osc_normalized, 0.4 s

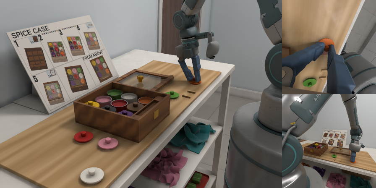R 449 -176 832, -25 -6 -97, -94 -22 26, 14. Base. Camera -175 806 1270, 63 -66 -41, -72 -69 0

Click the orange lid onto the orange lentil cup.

[0.001, 0.008, 0.084, 0.000, 0.000, 0.000, 0.82, 0.000, 0.000, 0.000]
